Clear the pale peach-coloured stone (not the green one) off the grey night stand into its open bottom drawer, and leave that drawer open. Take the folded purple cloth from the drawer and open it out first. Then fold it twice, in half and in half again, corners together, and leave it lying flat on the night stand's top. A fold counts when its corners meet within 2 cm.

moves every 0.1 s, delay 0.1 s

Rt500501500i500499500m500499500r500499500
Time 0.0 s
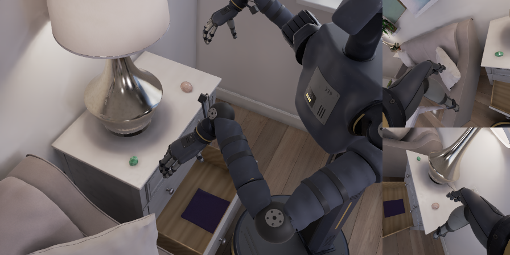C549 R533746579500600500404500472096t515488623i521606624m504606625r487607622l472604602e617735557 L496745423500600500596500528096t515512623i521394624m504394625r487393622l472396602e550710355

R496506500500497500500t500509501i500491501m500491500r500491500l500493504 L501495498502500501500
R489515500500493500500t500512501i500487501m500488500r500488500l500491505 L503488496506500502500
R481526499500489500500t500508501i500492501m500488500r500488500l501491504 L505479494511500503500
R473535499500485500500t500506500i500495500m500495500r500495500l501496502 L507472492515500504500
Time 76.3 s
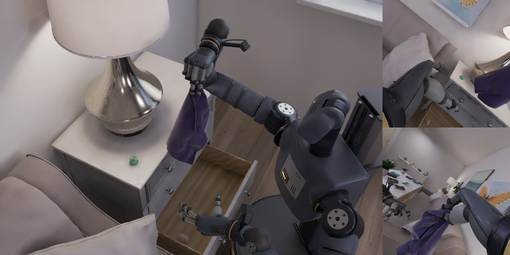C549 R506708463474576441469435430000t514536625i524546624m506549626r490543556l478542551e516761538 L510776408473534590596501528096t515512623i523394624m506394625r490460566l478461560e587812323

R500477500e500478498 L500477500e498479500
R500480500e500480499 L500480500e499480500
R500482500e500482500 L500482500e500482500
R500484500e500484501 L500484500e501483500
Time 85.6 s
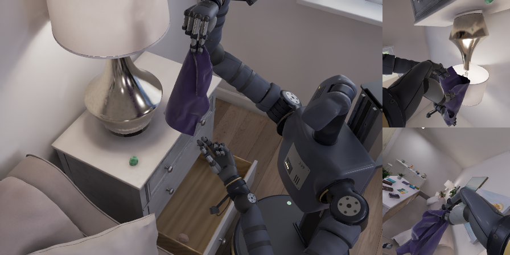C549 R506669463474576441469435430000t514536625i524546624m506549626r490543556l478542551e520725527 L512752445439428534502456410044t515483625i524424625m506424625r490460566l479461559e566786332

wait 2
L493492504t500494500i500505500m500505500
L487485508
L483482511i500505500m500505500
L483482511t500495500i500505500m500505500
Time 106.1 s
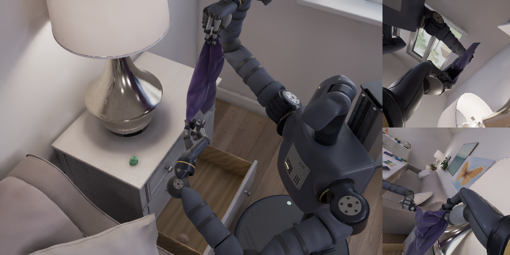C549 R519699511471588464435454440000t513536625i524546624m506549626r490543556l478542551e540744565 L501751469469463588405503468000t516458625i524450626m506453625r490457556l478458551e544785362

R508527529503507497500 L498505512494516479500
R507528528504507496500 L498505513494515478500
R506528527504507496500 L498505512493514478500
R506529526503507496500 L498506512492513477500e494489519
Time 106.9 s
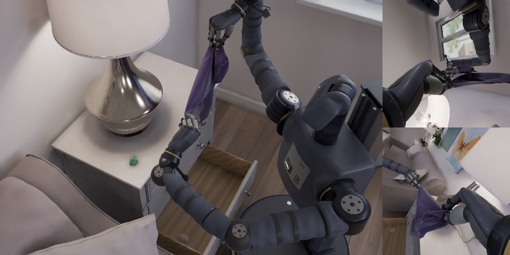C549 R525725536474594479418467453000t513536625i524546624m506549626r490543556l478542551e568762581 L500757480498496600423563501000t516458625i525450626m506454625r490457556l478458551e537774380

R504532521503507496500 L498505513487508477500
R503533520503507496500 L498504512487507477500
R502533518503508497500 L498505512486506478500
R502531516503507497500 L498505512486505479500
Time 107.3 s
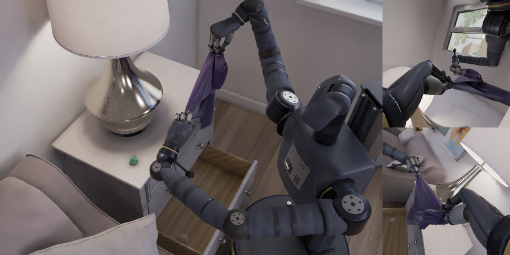C549 R527740546478597486412474460000t513536625i524546624m506549626r490543556l478542551e588770583 L500759485513513598450586496000t516458625i525450626m506454625r490457556l478458551e537772387

R502528514503506497500 L499504511487503481500
R501524512503506497500 L498504509488502484500
R500521509502505498500 L499504508489502487500
R500517507502504499500 L499502506491501489500
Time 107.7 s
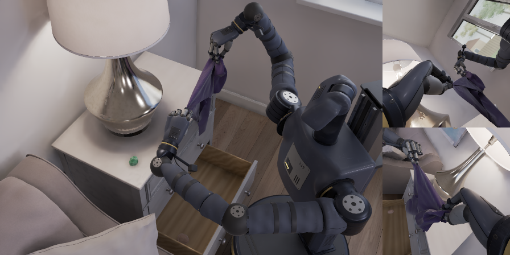C549 R528752553481598492407480469000t513536625i524546624m506549626r490543556l478542551e601775581 L500762490525527593475595479000t516458625i525450626m506454625r490457556l478458551e536769390

R501513506501503499500 L499501505493500491500
R501509503501502499500e505504498 L499501503496500495500
R500505502e500504499 L500501501497500497500
L500501500
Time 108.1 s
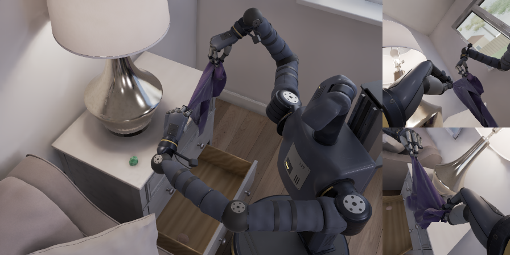C549 R528759555483598495406482473000t513536625i524546624m506549626r490543556l478542551e606777580 L500763493530533589488594469000t516458625i525450626m506454625r490457556l478458551e536766391

hold
hold
hold
hold
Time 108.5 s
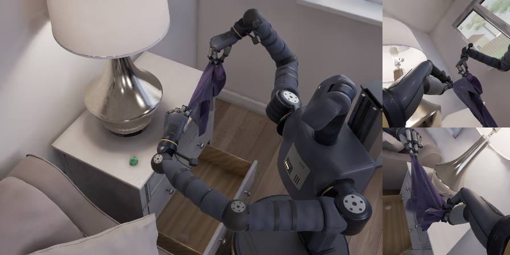C549 R528759556483598495405482473000t513536625i524546624m506549626r490543556l478542551e605778580 L500763493530534589489594468000t516458625i525450626m506454625r490457556l478458551e536766391

hold
hold
hold
hold
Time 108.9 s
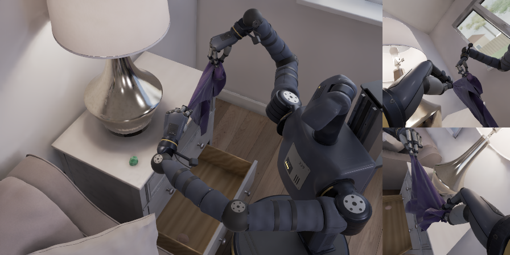C549 R528759556483598495405482473000t513536625i524546624m506549626r490543556l478542551e605778580 L500763493530534589489594468000t516458625i525450626m506454625r490457556l478458551e536766390

hold
hold
hold
R500500500
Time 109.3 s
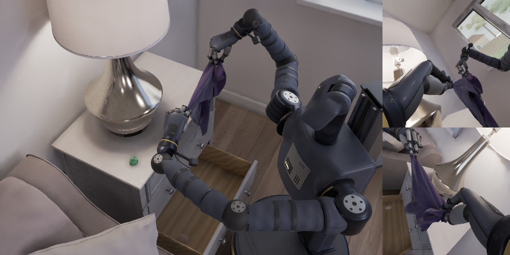C549 R528759556483598495405482473000t513536625i524546624m506549626r490543556l478542551e605778580 L500763493530534589489594468000t516458625i525450626m506454625r490457556l478458551e536766390

hold
hold
hold
hold
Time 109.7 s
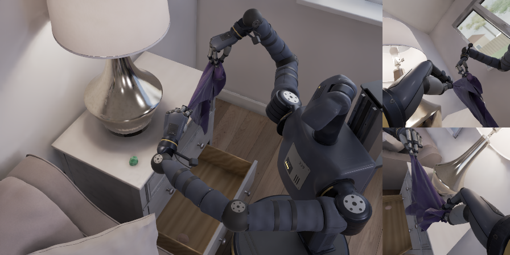C549 R528759556483598495405482473000t513536625i524546624m506549626r490543556l478542551e605778580 L500763493530534589489594468000t516458625i525450626m506454625r490457556l478458551e536766390

hold
hold
hold
hold
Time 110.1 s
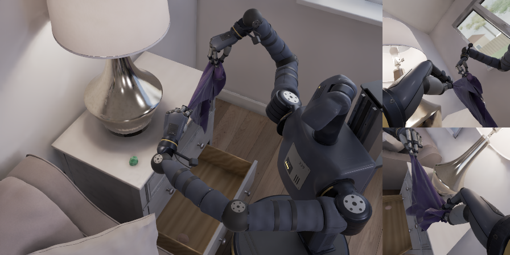C549 R528759556483598495405482473000t513536625i524546624m506549626r490543556l478542551e605778580 L500763493530534589489594468000t516458625i525450626m506454625r490457556l478458551e536766390

hold
hold
hold
hold
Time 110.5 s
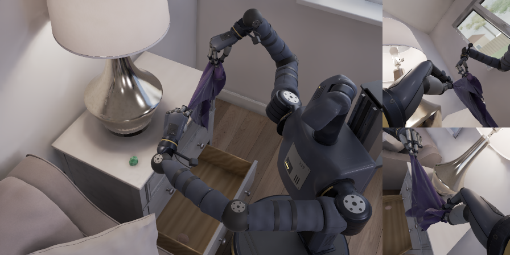C549 R528759556483598495405482473000t513536625i524546624m506549626r490543556l478542551e605778580 L500763493530534589489594468000t516458625i525450626m506454625r490457556l478458551e536766390

hold
hold
hold
hold
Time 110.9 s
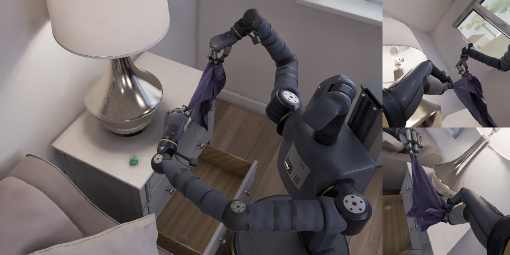C549 R528759556483598495405482473000t513536625i524546624m506549626r490543556l478542551e605778580 L500763493530534589489594468000t516458625i525450626m506454625r490457556l478458551e536766390

hold
hold
hold
hold
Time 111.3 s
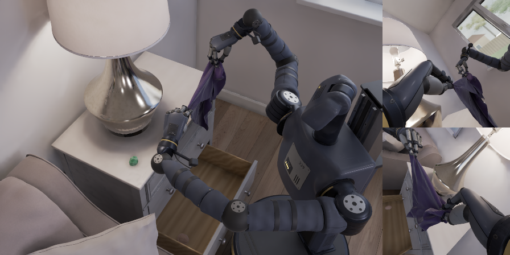C549 R528759556483598495405482473000t513536625i524546624m506549626r490543556l478542551e605778580 L500763493530534589489594468000t517458625i525450626m506454625r490457556l478458551e536766390

hold
hold
hold
hold
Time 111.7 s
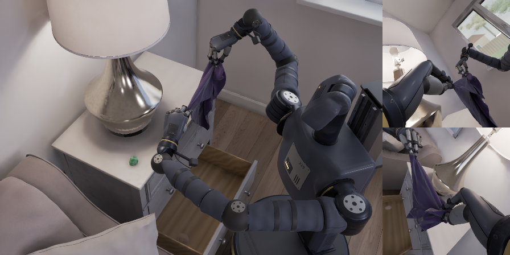C549 R528759556483598495405482473000t513536625i524546624m506549626r490543556l478542551e605778580 L500763493530534589489594468000t516458625i525450626m506454625r490457556l478458551e536766390

hold
hold
hold
hold
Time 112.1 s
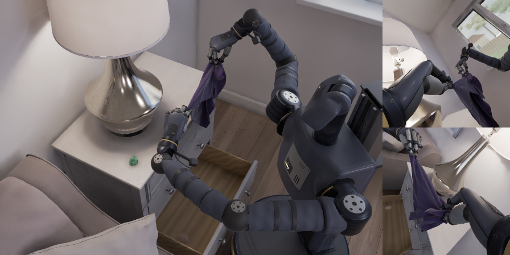C549 R528759556483598495405482473000t513536625i524546624m506549626r490543556l478542551e605778580 L500763493530534589489594468000t516458625i525449626m506454625r490457556l478458551e536766390

hold
hold
hold
hold
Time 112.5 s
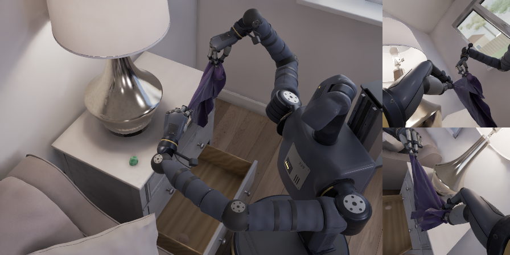C549 R528759556483598495405482473000t513536625i524546624m506549626r490543556l478542551e605778580 L500763493530534589489594468000t516458625i525449626m506454625r490457556l478458551e536766390

hold
hold
hold
hold
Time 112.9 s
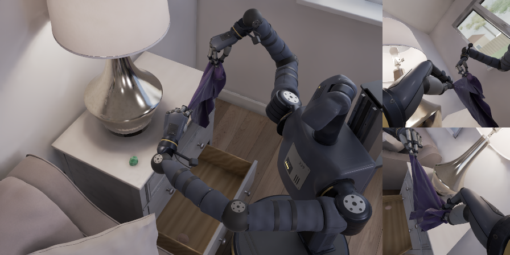C549 R528759556483598495405482473000t513536625i524546624m506549626r490543556l478542551e605778580 L500763493530534589489594468000t516458625i525449626m506454625r490457556l478458551e536766390

hold
hold
hold
hold
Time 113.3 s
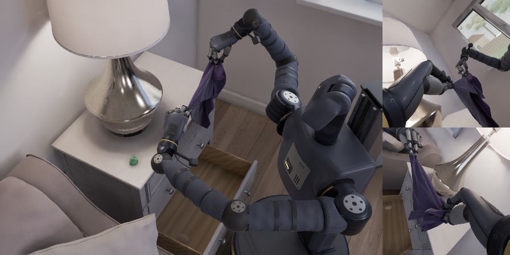C549 R528759556483598495405482473000t513536625i524546624m506549626r490543556l478542551e605778580 L500763493530534589489594468000t516458625i525449626m506454625r490457556l478458551e536766390

hold
hold
hold
hold
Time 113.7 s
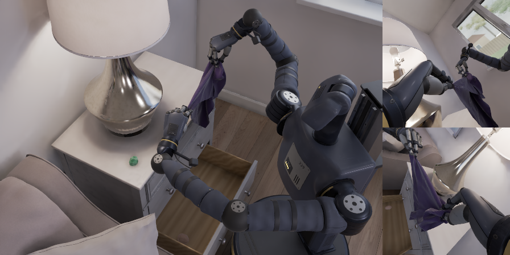C549 R528759556483598495405482473000t513536625i524546624m506549626r490543556l478542551e605778580 L500763493530534589489594468000t516458625i525449626m506454625r490457556l478458551e536766390

hold
hold
hold
hold
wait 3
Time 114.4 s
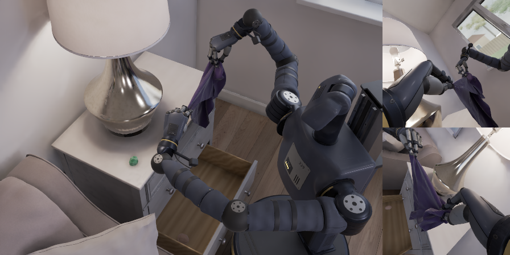C549 R528759556483598495405482473000t513536625i524546624m506549626r490543556l478542551e605778580 L500763493530534589489594468000t516458625i525449626m506454625r490457556l478458551e536766390

hold
hold
hold
hold
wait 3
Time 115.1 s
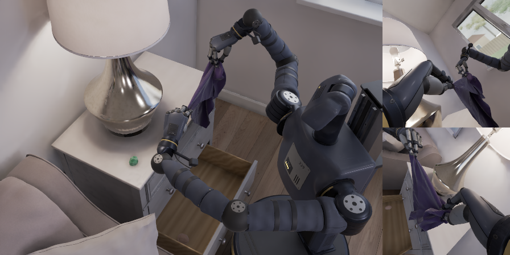C549 R528759556483598495405482473000t513536625i524546624m506549626r490543556l478542551e605778580 L500763493530534589489594468000t516458625i525449626m506454625r490457556l478458551e536766390

hold
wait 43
R499501501 L500501500500500499500
R498503502 L499502501499499498500
R496506503501499501500 L498505502498498496500
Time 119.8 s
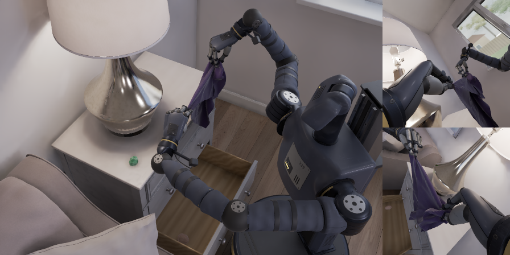C549 R527760556483598495405482473000t513536625i524546624m506549626r490543556l478542551e605778580 L500764493531534589489594468000t516458625i525449626m506454625r490457556l478458551e536766390

R494508505501498502500 L498507502497497494500
R491511508501497502500 L498510503496496492500e501509492
R488514509501496502500 L496511504496494490500e500513492
R486517511501496503500 L495514506495493488500e502510490
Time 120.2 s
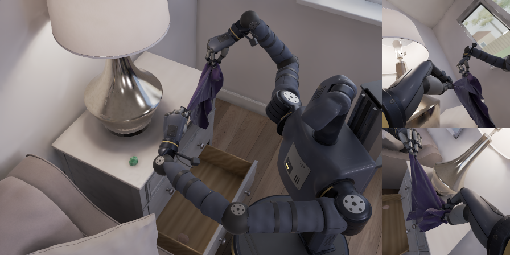C549 R525763558481598496407480470000t513536625i524546624m506549626r490543556l478542551e607780579 L499767494530535589499593463000t516458625i525449626m506454625r490457556l478458551e536768389

R484519512501496504500 L495515506494492487500
R482519513501495504500 L495517507494491486500t503465482
R480520513502494504500 L494517507494491485500
R479520513502495504500 L494517507493491485500
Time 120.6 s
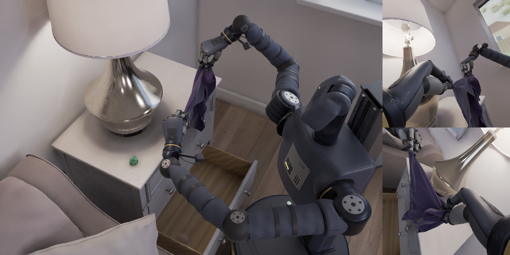C549 R517771564476597495410476463000t513536625i524546624m506549626r490543556l478542551e607783578 L496774497526537589522587457000t516457625i525449626m506454625r490457556l478458551e537771385

R479520513502495505500 L494517507493490485500e502508493
R479519513502495505500 L494516507494490485500
R479519512501495504500 L494517507495490485500
R478518511501495504500 L494517507494490485500
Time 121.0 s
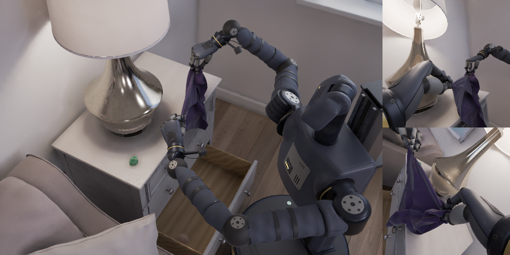C549 R507780570471595496415472455000t513536625i524546624m506549626r490543556l478542551e606785578 L493781500523540589548575454000t517457625i525449626m506454625r490457556l478458551e537774383

R477518511502495505500e487506501 L493517507494490485500
R476518511502494505500 L494515507495490485500
R475517510502494504500 L494515508495490485500
R475516509502495504500 L494515508495489486500
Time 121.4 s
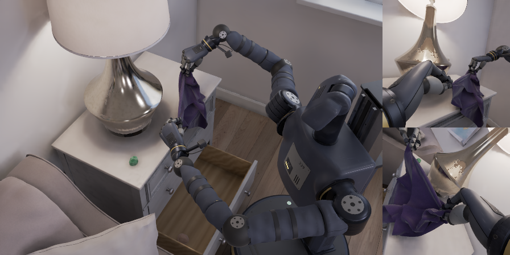C549 R497789574465593495422468447000t513536625i524546624m506549626r490543556l478542551e600787579 L490789504519542588570557457000t517457625i525449626m506454625r490457556l478458551e537775383

R475515509502495504500 L493515507495489486500
R474514508502495504500 L493515507495490485500
R473514507501495505500 L493515508495489485500
R472514507501495505500 L494514508495489485500
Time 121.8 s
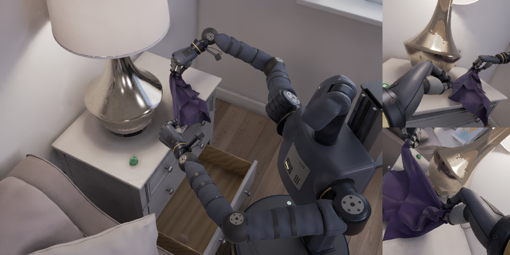C549 R485796578460592494428465440000t513536625i524546624m506549626r490543556l478542551e592785580 L487796507515545588587536466000t517457625i525449626m506454625r490457556l478458551e537775387

R472513506502495504500 L494513508496489485500e500501512
R471511505502495504500 L493512508496489485500e501509514
R471510504502495505500 L493512508496489486500
R471508503502495504500 L494510508497492489500
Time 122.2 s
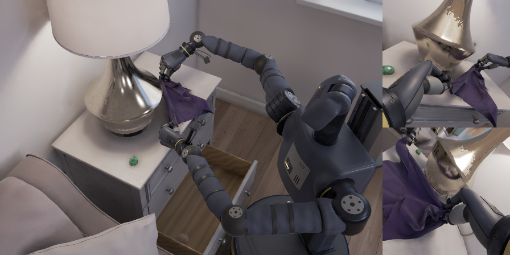C549 R472802581455589492436462433000t513536625i524546624m506549626r490543556l478542551e581782581 L484802511511548587597513481000t517457625i525449626m506454625r490457556l478458551e537776393

R472507502501495504500 L494509507498494493500e502507513
R475505501501496504500 L495507506e502509511
R479503500501496503500 L496506505e502507508
R483502500501497502500 L497503504e501503507
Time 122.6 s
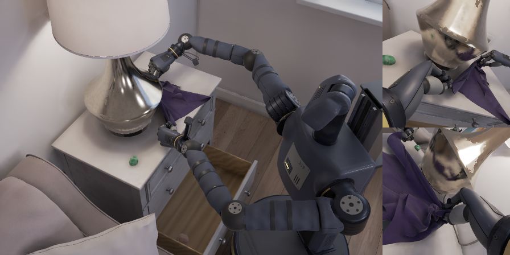C549 R460805582451586490444460428000t513536625i524546624m506549626r490543556l478542551e569775580 L481807515509549586599501489000t517457625i525449626m506454625r490457556l478458551e538779399

R486501500501498502500 L498502503e501502505
R491501500501499502500 L498502502
R494500500
hold
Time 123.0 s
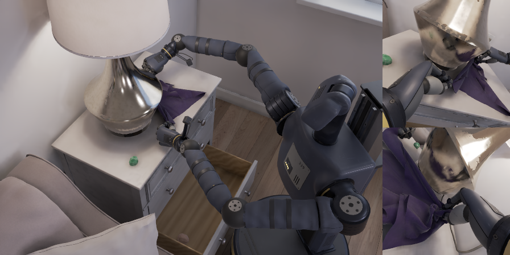C549 R454805582449585489448459425000t513536625i524546624m506549626r490543556l478542551e561767579 L480808516509549587599501489000t517457625i525449626m506454625r490457556l478458551e538780401

hold
hold
R500500500
hold
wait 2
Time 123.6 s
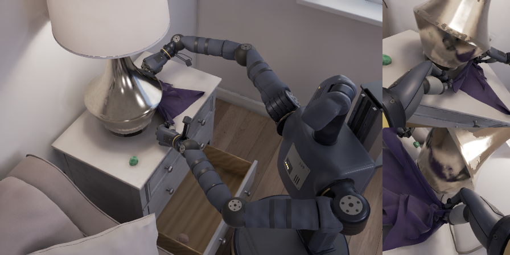C549 R453806582449585489448459425000t513536625i524546624m506549626r490543556l478542551e560766578 L480808516509549586599501489000t517457625i525449626m506454625r490457556l478458551e538781401

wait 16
Rt506536482i494487493m498483489
Rt504521491i498499499m499496495r500499502l500499501
Rt502495499i500517502m500514499r500499504l500499503
Rt501480500i500527501m500524500r500498509l501498507
Rt501476501i501525500m500522500l501498507
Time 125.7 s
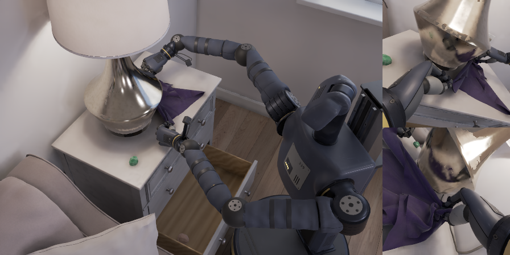C549 R453806582449585489448459425005t515537624i524556626m506558625r490542559l478541553e560767578 L480808516509549586599501489000t517457625i525449626m506454625r490457556l478458551e538781401

Rt500484500i499516499m500517499 L500500500500500499500
Rt500495500i499505500m500506500r500500502
Ri499501500m500501500
hold
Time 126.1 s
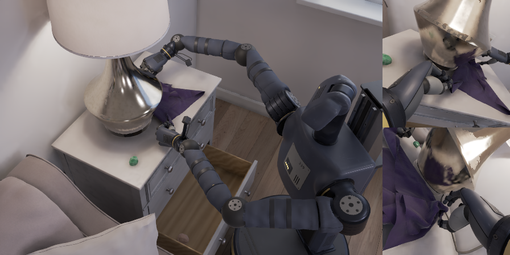C549 R453806582448585489448459425045t515517625i524576626m506578625r490541566l479539559e560766578 L480808516509549586599500489000t517457625i525449626m506454625r490457556l478458551e538780402

hold
Rm500499500
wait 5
R501497500
R503488502
R506477504
